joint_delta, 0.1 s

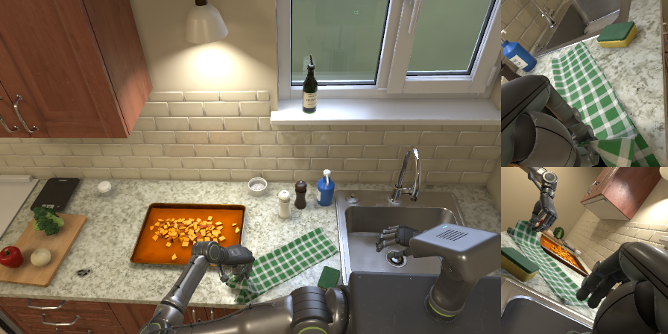R joints 14 4 100 74 -82 -63, 545 -39 988, 11 61 -79, 15 78 61, 40, tips 18 26 148, 25 84 149, 5 84 149, -15 85 145, -33 88 130. L joints -12 68 113 91 -58 -44, 419 490 989, 1 -1 -100, -59 81 -1, 0, tips 18 -46 149, 26 -61 150, 5 -59 149, -15 -58 145, -33 -59 130. Torso joints 875. Camera -384 311 2292, 73 11 -68, 9 -99 -7

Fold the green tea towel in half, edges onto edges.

R500500500500500500499t500500500i500500500m500500500r500500500l500500500 L479482465507507443501t501486495i498508497m500502499r500499500l500500500
